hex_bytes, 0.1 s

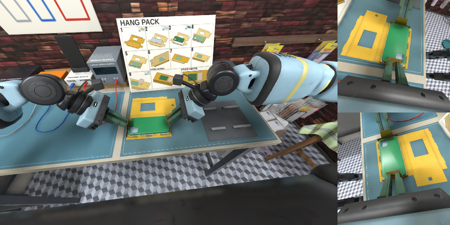R 10 342 241, -61 79 -5, -9 0 100, 10. L -167 343 226, 62 78 6, 9 0 -100, 10. Base. Head -6 52. Camera 388, 0 79 62, 100 0 0

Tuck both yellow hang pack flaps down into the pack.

8197FF82E800800800E7B8218008267F78477F9E87800800800800800
